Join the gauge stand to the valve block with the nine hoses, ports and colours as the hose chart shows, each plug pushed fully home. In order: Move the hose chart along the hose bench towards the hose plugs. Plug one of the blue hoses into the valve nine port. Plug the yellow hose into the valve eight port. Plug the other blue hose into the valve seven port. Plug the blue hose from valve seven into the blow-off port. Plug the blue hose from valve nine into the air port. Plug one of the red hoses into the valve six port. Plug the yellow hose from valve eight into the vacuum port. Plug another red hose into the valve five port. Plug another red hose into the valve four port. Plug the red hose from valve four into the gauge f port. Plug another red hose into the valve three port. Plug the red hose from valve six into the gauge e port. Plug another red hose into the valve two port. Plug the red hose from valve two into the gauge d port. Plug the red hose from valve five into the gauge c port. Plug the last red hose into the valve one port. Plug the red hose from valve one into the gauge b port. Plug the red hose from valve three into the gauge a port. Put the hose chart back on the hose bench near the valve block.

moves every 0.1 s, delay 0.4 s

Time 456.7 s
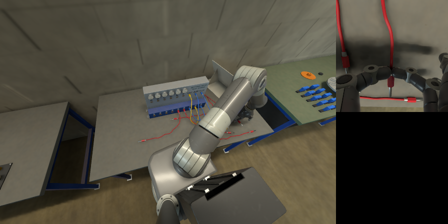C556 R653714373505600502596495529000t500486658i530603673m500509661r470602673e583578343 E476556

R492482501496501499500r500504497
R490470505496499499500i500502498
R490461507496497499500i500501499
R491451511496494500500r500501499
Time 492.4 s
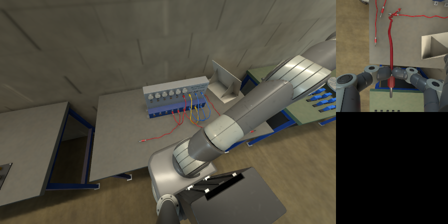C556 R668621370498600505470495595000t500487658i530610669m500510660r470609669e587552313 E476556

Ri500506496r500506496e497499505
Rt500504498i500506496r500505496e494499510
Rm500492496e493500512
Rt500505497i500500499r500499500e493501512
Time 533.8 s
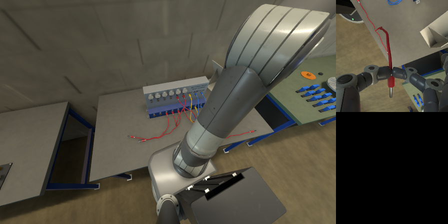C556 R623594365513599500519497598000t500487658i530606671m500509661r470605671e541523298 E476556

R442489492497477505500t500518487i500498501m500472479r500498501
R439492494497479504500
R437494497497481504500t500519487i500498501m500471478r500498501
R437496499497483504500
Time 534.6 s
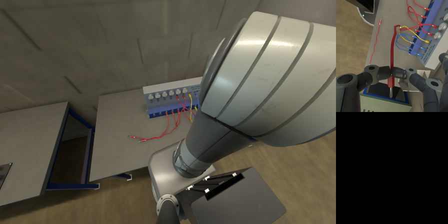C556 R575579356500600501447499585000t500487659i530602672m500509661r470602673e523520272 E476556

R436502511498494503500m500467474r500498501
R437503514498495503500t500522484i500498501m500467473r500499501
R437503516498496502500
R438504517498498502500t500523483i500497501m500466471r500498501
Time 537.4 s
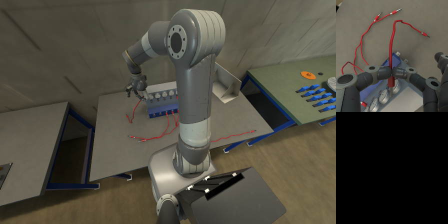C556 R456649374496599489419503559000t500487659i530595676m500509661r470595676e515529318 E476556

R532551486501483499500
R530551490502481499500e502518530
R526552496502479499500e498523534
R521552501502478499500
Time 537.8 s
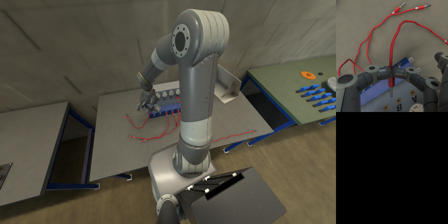C556 R471671365500600490409504542000t500487659i530595676m500509661r470595676e517530321 E476556

R513547508502478499500
R505540513501480499500
R500529514501485500500
R498519513502490500500
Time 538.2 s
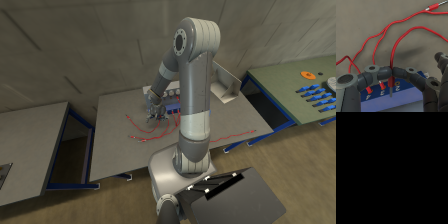C556 R485694361503600492401504514000t500487659i530595676m500509661r470595676e518539335 E476556

R498510509502493500500
R498506505501496500500
R499503503
hold
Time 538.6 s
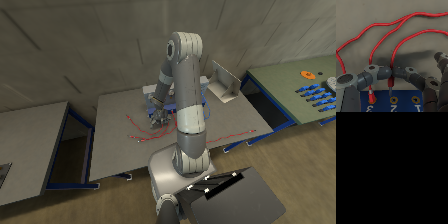C557 R488712365505600494401504485000t500487659i530595676m500509661r470595676e513551348 E476556

hold
hold
R499499503499501500500t500520486i500499501m500468476r500499501
R497498507t500517488m500472480
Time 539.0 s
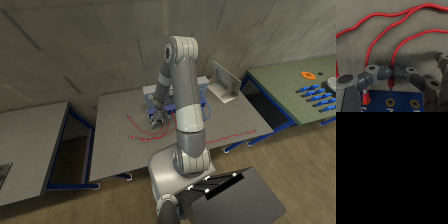C556 R488716368506600495403505478000t500487659i530595676m500509661r470595676e511554350 E476556

R497499508499501500500t500515490m500475483
R499500507t500514490i500499500m500477484
R499500506501499500500t500514491m500478485
R499499504503498500500t500513491m500479486
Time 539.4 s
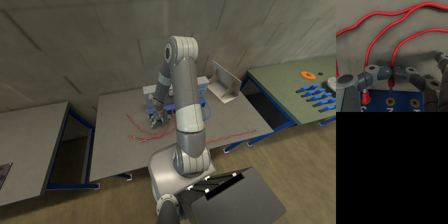C556 R487715369506600495402505478000t500487659i530595676m500509661r470595676e512554351 E476556

R499496502507495501500t500512492m500480487r500501500
R499494502511491501500
R499495501510492501500m500481487
R498497501507495501500t500512492m500481488e476492485
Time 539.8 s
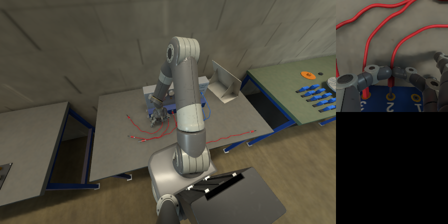C556 R486715372506600495402505479000t500487659i530594677m500509662r470594677e513555352 E476556

R500498501506496501500
R500498501506495501500
R499498500506495501500
R499498501505496501500
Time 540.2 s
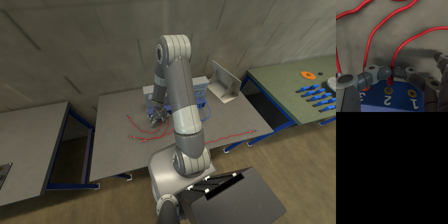C556 R486714373504600507405506470000t500487660i530594676m500509662r470595677e503551346 E476556

R499499503505496501500
R498498506506496501500
R496498510
R496499514
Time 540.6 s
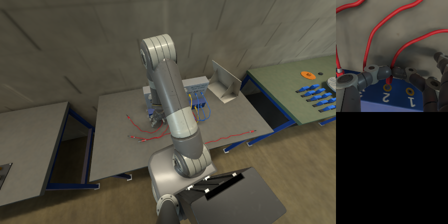C556 R486714373502599515407507464000t500486661i530594676m500509662r470595677e490550339 E476556

R497500516
R495499517501499500500
R493499518
R494499519
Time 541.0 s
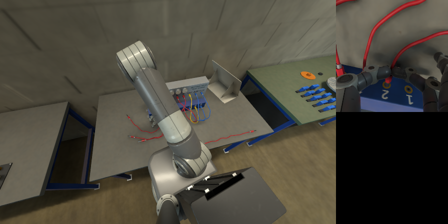C556 R486713375500598521408508461000t500485661i530594676m500509662r470595677e477552332 E476556

R496499512
R496498510
R497499506
R499500502e489502494
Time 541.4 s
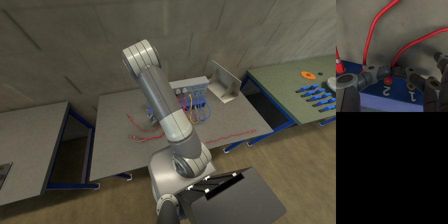C556 R485714379500598521408509461000t500485661i530594676m500509662r470595677e480552336 E476556

Re492502496
hold
hold
Rm500482488
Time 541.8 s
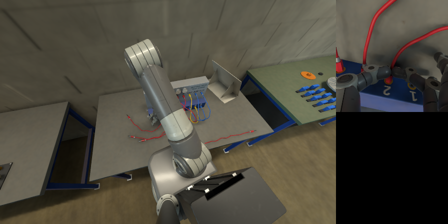C556 R485714379500598521408509461000t500485661i530594676m500509662r470595677e480552335 E476556

Rt500511492i500505498m500485490r500505497
Rt500504495i500516491m500496495r500515492
Rt500497497i500526484m500505498r500520488
Rt500495498i500521486m500508499r500516490
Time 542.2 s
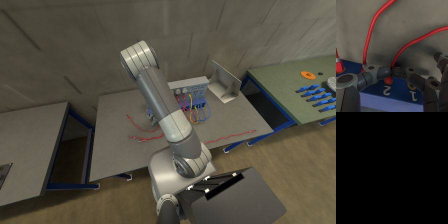C556 R485714379500598522408508461000t500485661i530594676m500509662r470595677e478552334 E476556

Rt500495498i500514490m500509500r500515489
Rt500495499i500509493m500506501r500512490
Rm500502500
Rt500497500
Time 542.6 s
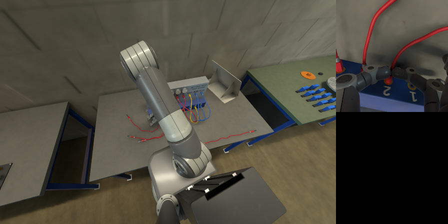C556 R485714379500598522409509460003t500484659i530613666m500511659r470610668e478553334 E476556

R501498499t500500501m500499500
R500495498
R500492498
R501489498t500501500
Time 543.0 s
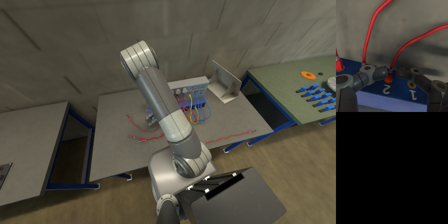C556 R485714379499598522409509460015t500480657i530625657m500518660r470623658e478552334 E476556

R496485496501500501500
R488482493503501503500t500499500m500502500
R477480492505501504500t500496500m500505500
R467478493506502504500
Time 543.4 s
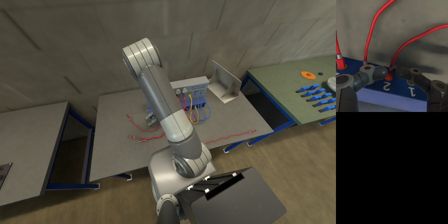C556 R485711379500598522409509460014t500480658i530625657m500517660r470624657e480550333 E476556

R458478495506502504500
R451480496506502504500
R448484496503501503500
R448486497500500501500
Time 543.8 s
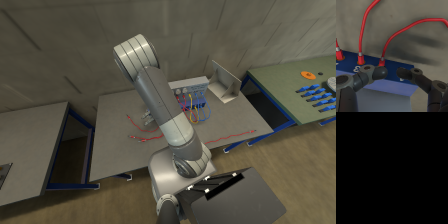C556 R477703376495596527408506462018t500478658i530625657m500520660r470624657e479544324 E476556

R453490500497499500500e520496517
R456493500495497500500e518502525
R457496499493496500500e512506526
R456503503490493499500e509515534
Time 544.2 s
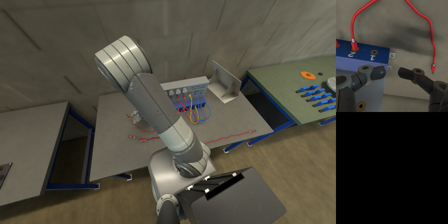C556 R456694375491594533407504464022t500476658i530625657m500522660r470624657e475540312 E476556

R455510506488489499500
R460516509487487498500
R467519511488486498500
R475520510490487498500
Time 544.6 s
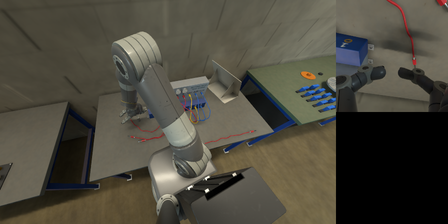C556 R435692374491596525409502460022t500476658i530625657m500522660r470624657e481541320 E476556

R482520509492490498500
R489516507494493498500
R494511505496495498500
R496506502
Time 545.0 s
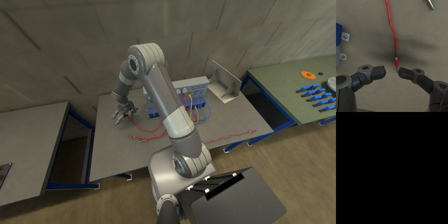C556 R419699377493600506418497443022t500476658i530625657m500522660r470624657e482554339 E476556

hold
R500500500500500500500
hold
Rt500503500m500499500
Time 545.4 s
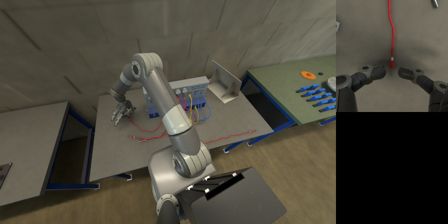C556 R414705380496600497424495435022t500476658i530625657m500522660r470624657e480567348 E476556

R500504500t500503499m500498499
R500509500t500506498i500497503m500493497r500497503
R500516500t500502499i500499500m500497499r500500501
R500520500t500505498i500497503m500492497r500496503
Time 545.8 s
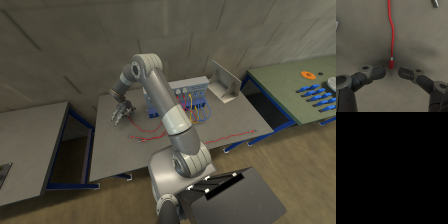C556 R414705380496600497424495435022t500476658i530625657m500522660r470624657e479568348 E476556

R500522499t500498500i500501499m500501501r500501499
R500522499t500502499i500498502m500496499r500498502
R499520500t500498501i500501499m500504502r500503497
R500516499500499501500i500503497m500503502
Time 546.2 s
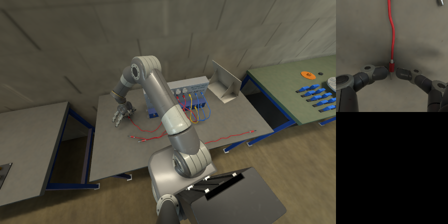C556 R414711380496600496424495435014t500480657i530623659m500517658r470624658e478570349 E476556

R500512499r500502498
R500508500t500499501
R500504500i500504496
hold
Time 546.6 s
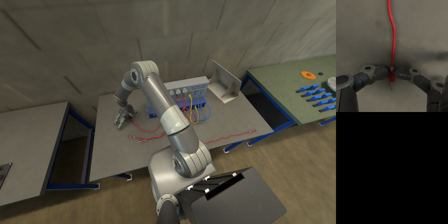C556 R414720379496600496424495435012t500481657i530621660m500516659r470623658e475577351 E476556

hold
Rt500504501i500503498m500495500
hold
R499502499500500500500m500495500
Rt500503501m500495500
Rt500499501m500499500
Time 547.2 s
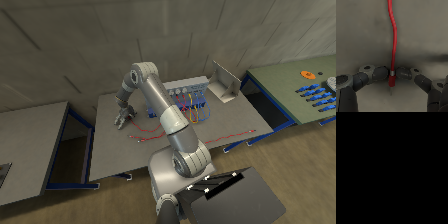C556 R414723379496600497425494434015t500480657i530622659m500518660r470625657e475579352 E476556

Rt500505497i500497503m500487493r500496503
Rt500513491i500493506m500476483r500493506
Rt500519488m500469476r500493506
R500500500t500520488i500492506m500470476r500492506
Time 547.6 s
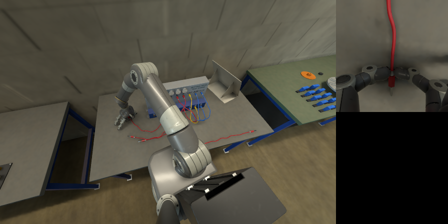C556 R414723379496600497425495434006t500484657i530624657m500514660r470625657e474579352 E476556

R500497500i500492506m500470478r500492506
R500494500i500492506r500492506
R500491500t500520487i500492505m500469477r500492505
R500487500i500492505r500492505
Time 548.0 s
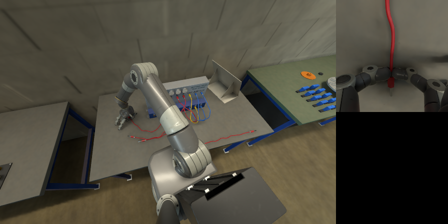C556 R414723379496600497425495434001t500486655i530619662m500510658r470619661e474579352 E476556

R501486500t500521486i500492505m500469476r500492505
R501487500i500492505m500468475r500492505
R500489500i500492504r500492504
R500492500r500493503
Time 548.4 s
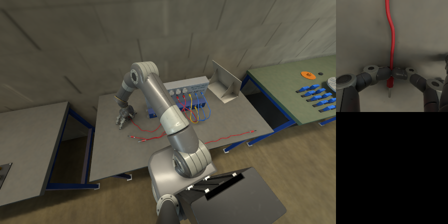C556 R414720379496600497425495434000t500486657i530610668m500509659r470610668e475578351 E476556

Rt500521485r500495502
Ri500496501r500496502
hold
hold
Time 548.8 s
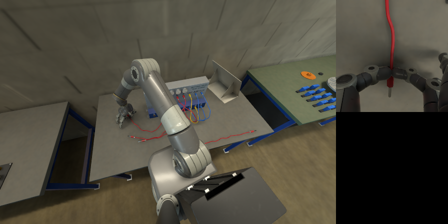C556 R414715379496600497425495434000t500487657i530601674m500509660r470601674e477574350 E476556

R507495499500501500500
R515489497501502500500
R525483496501503499500
R533480494501505499500
R541478492502506499500
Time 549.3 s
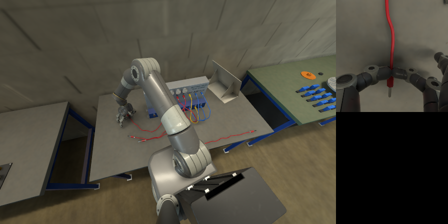C556 R414714379496600497425495434000t500487658i530594676m500509660r470594676e477573350 E476556

R549476491502506498500
R553477491501506498500
R554480493501507498500
R555482495501507498500
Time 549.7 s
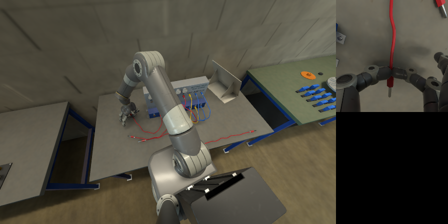C556 R424707377496600499422496438000t500487658i530594676m500509660r470594677e483563347 E476556

R555483496501507498500
R556484498501507498500
R556485501501507498500
R556487504500507498500
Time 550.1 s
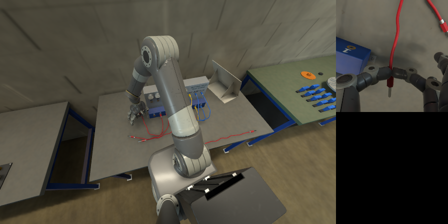C556 R446698374498600502416499446000t500487658i530594676m500509660r470594677e495548339 E476556

R555489507500507498500
R556490512501507497500
R554492516501506497500
R547495519501506497500
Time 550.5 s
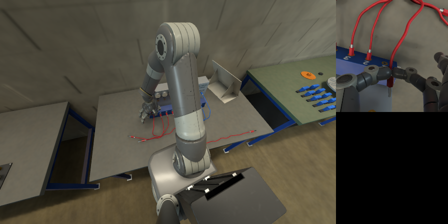C556 R471690373500600505411502455000t500487658i530594676m500509660r470594677e508538331 E476556

R539498521501506497500
R528500521502505497500
R519502519502505497500
R512502515501504497500
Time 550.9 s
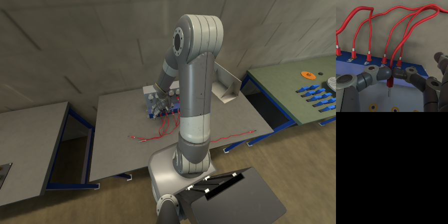C556 R496686378503600506407505465000t500487658i530594676m500509660r470594677e519534327 E476556

R506502510t500522485
R503501506501501499500
hold
hold
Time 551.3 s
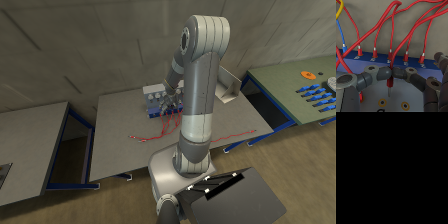C556 R509686387507599507404509473000t500487658i530594676m500509660r470594677e522535330 E476556

hold
R498499504t500519487i500500501m500470478
R496499508t500516489m500474482
R496499509t500515490m500476484
